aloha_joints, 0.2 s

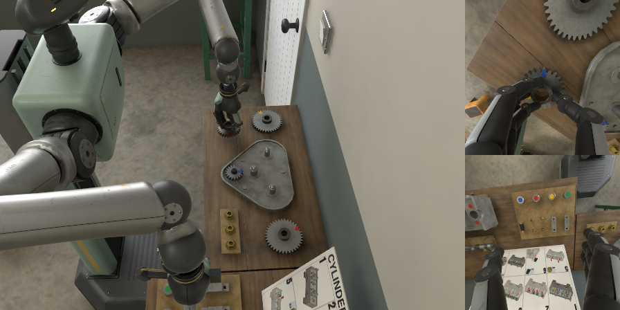R joints 12 127 -10 118 -75 33 25, 354 -501 283, 0 0 -100, 0 100 0, 126, tips 0 -75 145, 23 74 147, 0 74 147, -23 74 147. L joints 107 39 -122 121 -66 1 -60, 434 187 63, 0 0 -100, 64 -76 0, 32, tips 0 24 144, 23 -5 145, 0 -26 147, -23 -8 146. Torso joints 705. Base. Camera 432 -778 1093, 1 62 -78, 100 -2 -1
[1.876, 0.673, -2.123, 2.120, -1.146, 0.024, -1.056, 0.25, 0.000, 0.024, 0.144, 0.023, -0.005, 0.145, 0.000, -0.026, 0.147, -0.023, -0.008, 0.146, 0.203, 2.215, -0.172, 2.054, -1.308, 0.584, 0.438, 1.00, 0.000, -0.075, 0.145, 0.023, 0.074, 0.147, 0.000, 0.074, 0.147, -0.023, 0.074, 0.147, 0.705, 0.000, 0.000, 0.000]

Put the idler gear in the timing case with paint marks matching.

[1.880, 0.677, -2.120, 2.129, -1.150, 0.018, -1.034, 0.13, 0.000, -0.005, 0.131, 0.023, 0.005, 0.140, 0.000, -0.005, 0.140, -0.023, 0.006, 0.140, 0.205, 2.215, -0.173, 2.055, -1.308, 0.584, 0.438, 1.00, 0.000, -0.075, 0.145, 0.023, 0.074, 0.147, 0.000, 0.074, 0.147, -0.023, 0.074, 0.147, 0.705, 0.000, 0.000, 0.000]
